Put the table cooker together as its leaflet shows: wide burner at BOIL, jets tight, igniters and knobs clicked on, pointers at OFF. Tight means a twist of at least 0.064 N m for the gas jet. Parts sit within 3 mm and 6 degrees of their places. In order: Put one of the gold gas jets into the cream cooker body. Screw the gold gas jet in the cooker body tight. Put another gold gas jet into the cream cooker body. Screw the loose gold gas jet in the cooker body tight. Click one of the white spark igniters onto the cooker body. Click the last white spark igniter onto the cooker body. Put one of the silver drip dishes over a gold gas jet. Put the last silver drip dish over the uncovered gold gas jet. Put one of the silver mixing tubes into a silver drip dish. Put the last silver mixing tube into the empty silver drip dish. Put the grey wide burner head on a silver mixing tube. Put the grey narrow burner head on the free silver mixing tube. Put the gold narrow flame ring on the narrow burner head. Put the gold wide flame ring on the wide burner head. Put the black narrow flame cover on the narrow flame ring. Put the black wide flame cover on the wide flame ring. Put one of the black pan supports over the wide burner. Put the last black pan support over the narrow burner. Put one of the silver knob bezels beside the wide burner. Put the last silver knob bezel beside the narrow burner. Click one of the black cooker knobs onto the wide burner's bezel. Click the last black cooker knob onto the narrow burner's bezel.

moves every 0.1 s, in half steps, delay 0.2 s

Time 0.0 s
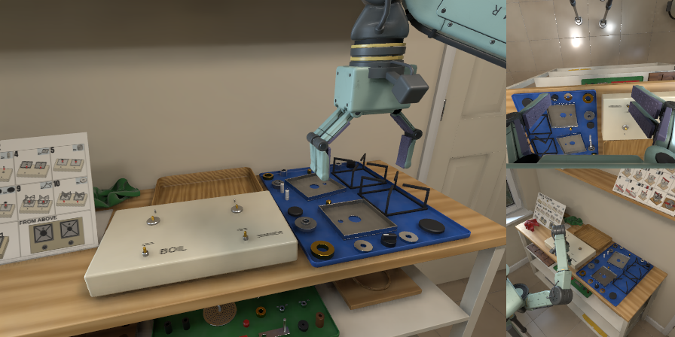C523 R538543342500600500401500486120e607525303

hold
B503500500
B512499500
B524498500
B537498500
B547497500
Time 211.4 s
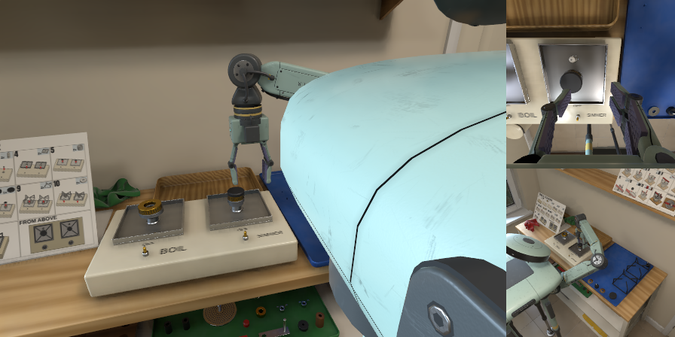C523 R498571403500600500598500518066e583536384

R606504493e583526451
R608504492e583504429
R608504492e576506424
R606504493e570502418
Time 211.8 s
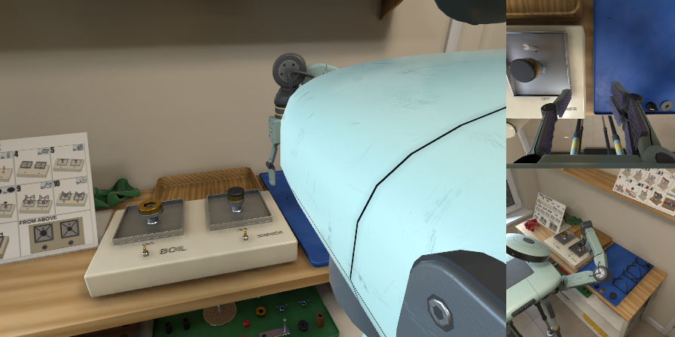C523 R521572401499600500598501518066e602542374

R609506493e564504413
R610504491e558496405
R605504491e549498409
R605504491e539494408
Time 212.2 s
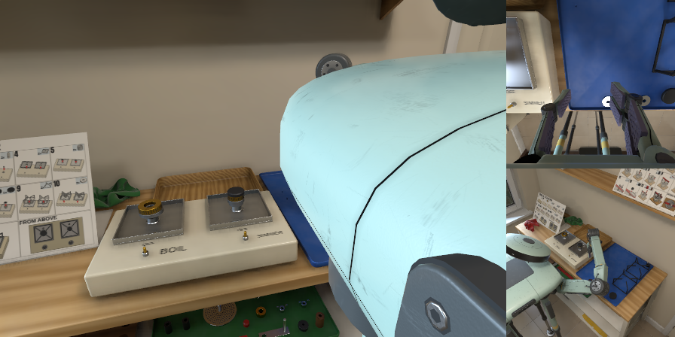C523 R544573399499600500598501518066e618543356

R610504491e535498409
R608502492e528506420
R608502495e519498422
R606504493e515502429
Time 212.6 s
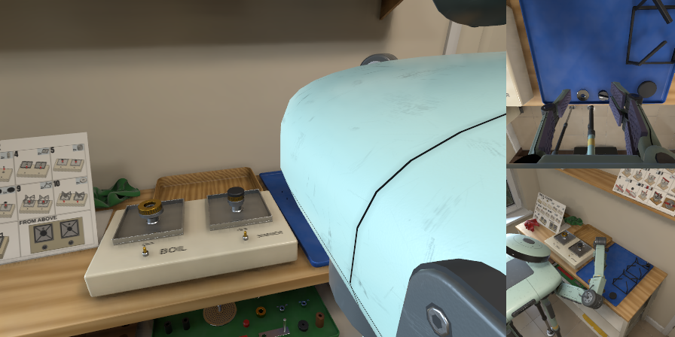C523 R567573397499600500598501518066e627543337

R606506493e510498433
R603522495e508502437
R595540498e510518450
R585558498e510520457
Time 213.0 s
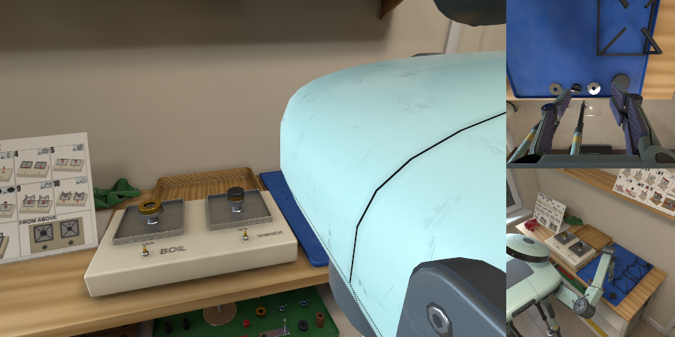C523 R590574396499600500598501518066e631544321

R575566500e506512459
R545570498e507516471
R517572500
R501558502
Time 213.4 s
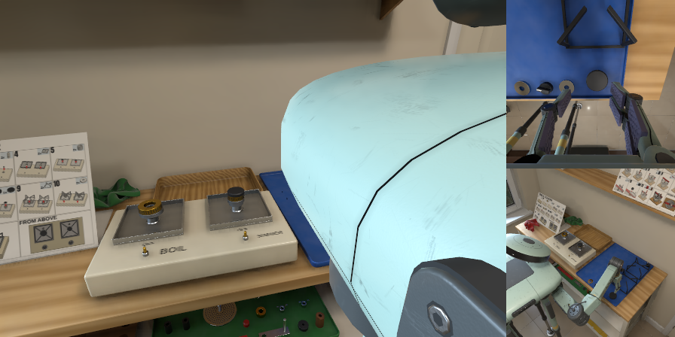C523 R608585395499600500598501518066e633547311

R498540501
R500520500
hold
hold
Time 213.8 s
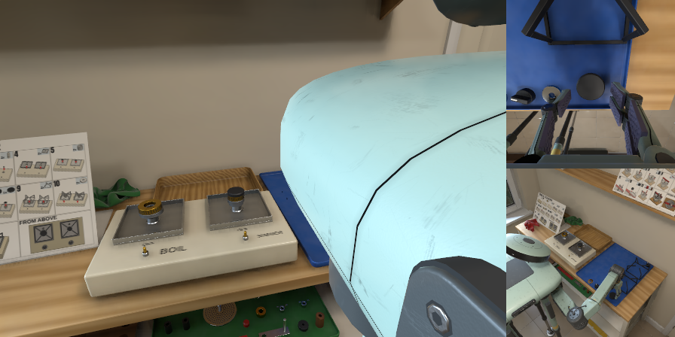C523 R611597395500600500598500518066e634552310

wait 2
R498508501
R498516501
R498522501
R500524500
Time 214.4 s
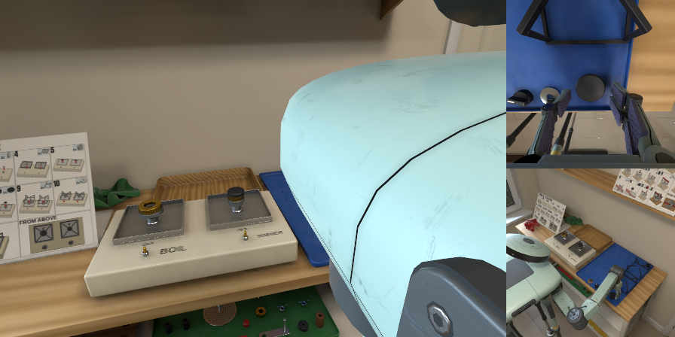C523 R611599395500600500598500518066e634552310

R499524498
R499520498
R500512500
hold
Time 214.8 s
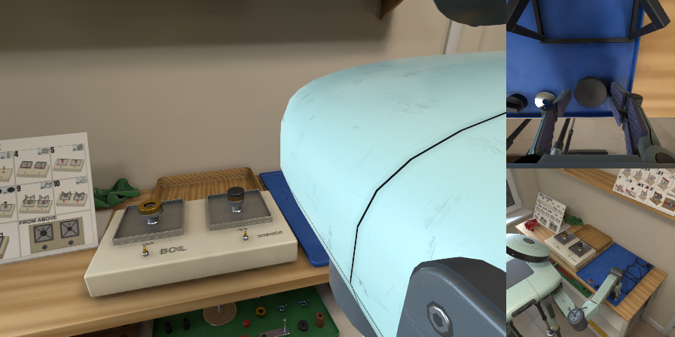C523 R610604395500600500598500518066e635555309

hold
R500500500500500500487
hold
hold
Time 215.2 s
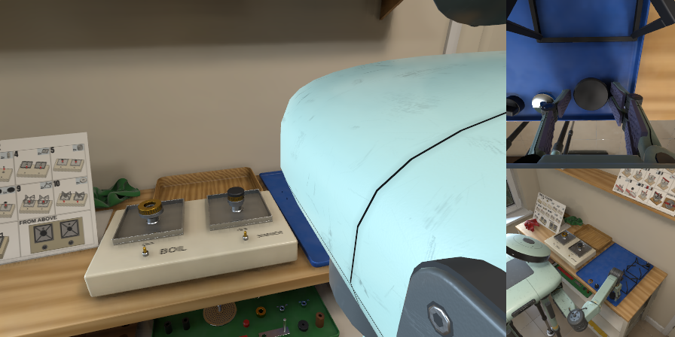C523 R610605395500600500598500518066e635555309

hold
hold
hold
R500500500500500500495
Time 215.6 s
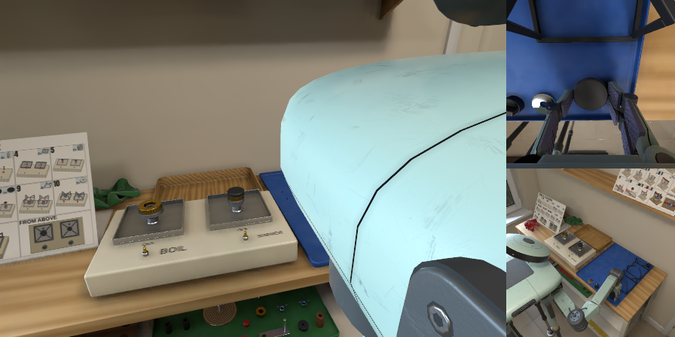C523 R610605395500600500598500518057e635555309

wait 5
R500486500
R500472500
R500450500
R499432498
R499410498
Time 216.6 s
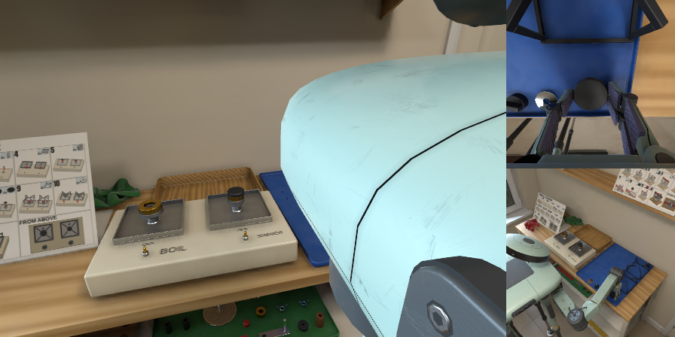C523 R610602395500600500598500518057e635554309

R493404500
R463418503
R431442506
R408464507e488476539
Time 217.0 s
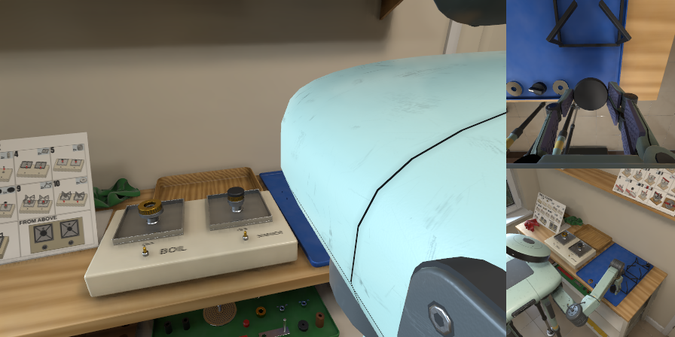C523 R609583395500600500598500518057e632546310

R401478507e494496552
R395482509e494498559
R394482507e490496567
R395482506e486500572
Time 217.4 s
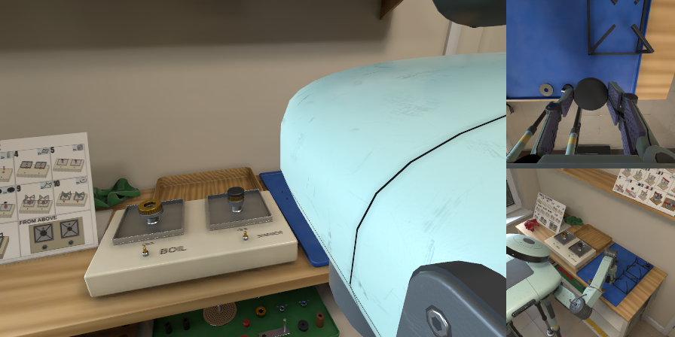C523 R590576397501600500598499518057e630541318

R392482505e480496577
R394482507e474492578
R394480507e466480574
R392482508
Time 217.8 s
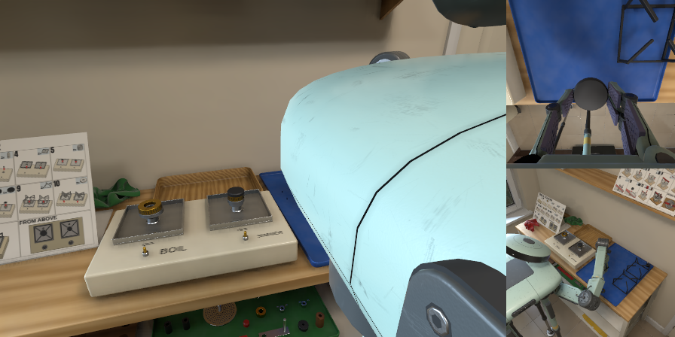C523 R567572398501600500598499518057e627539333

R394484507
R396488503e448478567
R395492502e448492576
R394496497e444504582
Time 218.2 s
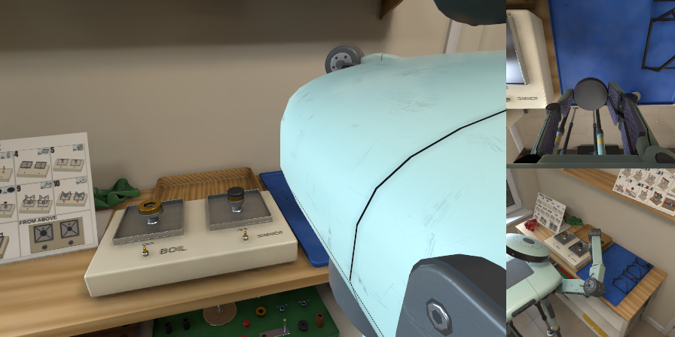C523 R545569399501600500598499518057e617533348

R396498493e439504578
R395498494e432508578
R393498495e422506575
R392500494e417500563
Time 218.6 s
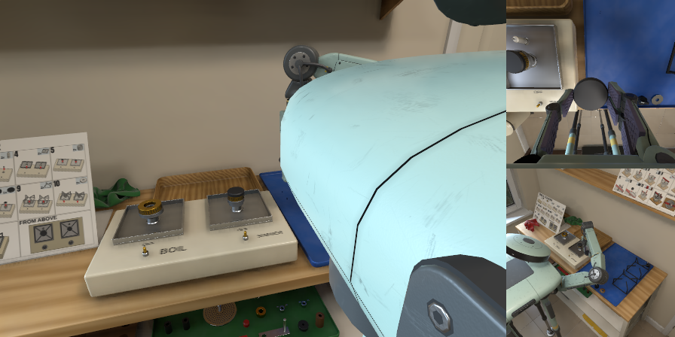C523 R522568399501600500598500518057e605532365

R395498494e413506561
R395498494e408504553
R396500496e409492537
R393500493e402500538
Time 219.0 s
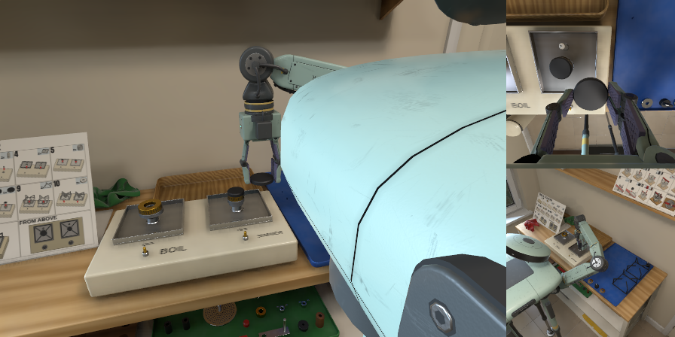C523 R499568397501600499598500518057e586533380

R393498493e398512538
R395500494e400508527
R393500495e400498513
R389500493
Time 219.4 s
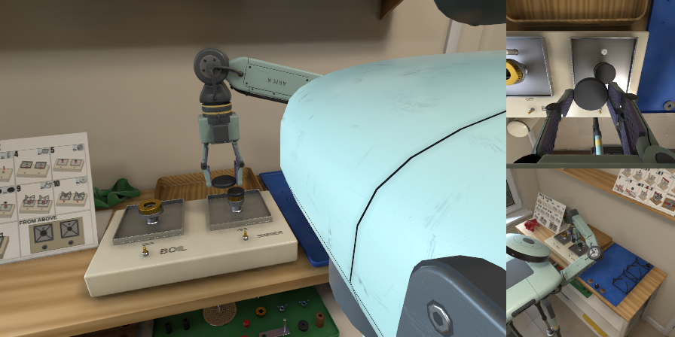C523 R477568396501600499598499518057e565533388

R393500495
R393498495
R397500495
R413512496
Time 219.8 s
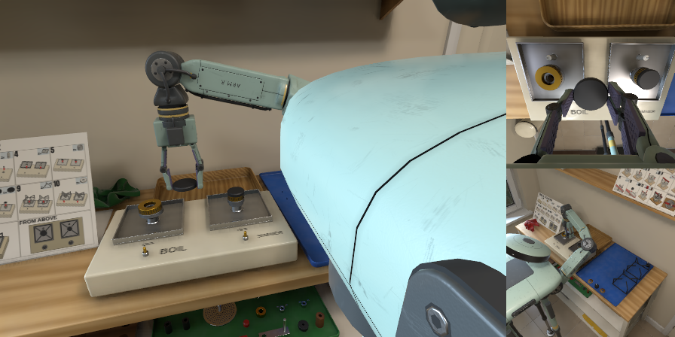C523 R454568395501600499598499518057e543533390

R430526500
R452528501
R472522502
R488512501
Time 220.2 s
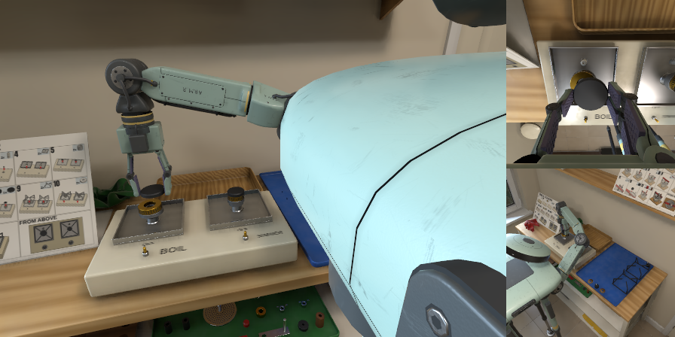C523 R436572394501600499598499518057e524534387

hold
hold
hold
hold
R501502502
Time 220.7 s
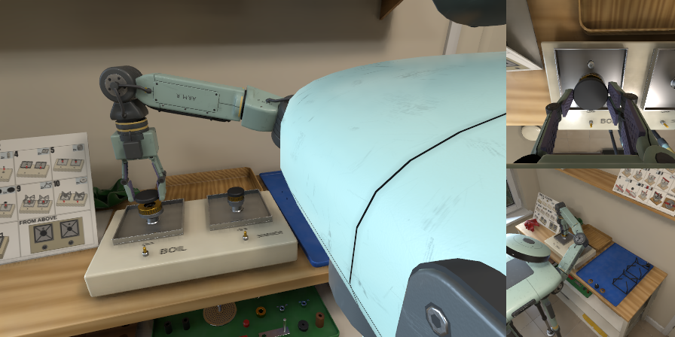C523 R434574394500600500598500518057e521536387

R501506502
R501510502
R501510502
R500508500
R500506500
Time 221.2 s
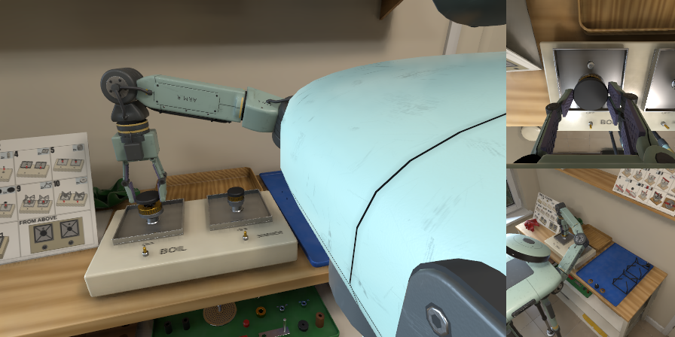C523 R434576394500600500598500518057e521536388

R500504500
hold
hold
hold
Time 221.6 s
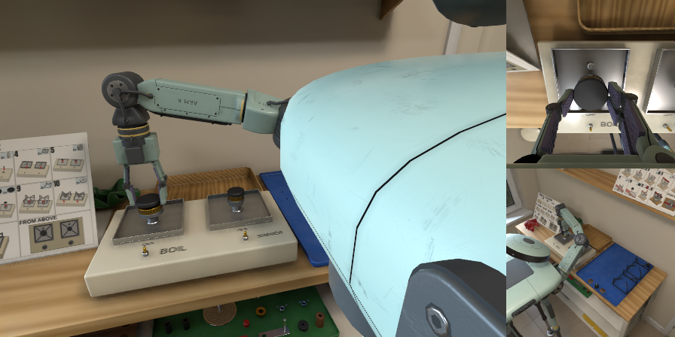C523 R434577394500600500598500518057e522537388

hold
R498500501
R498502501
R500504500
R502504499
R502504499
R500504500
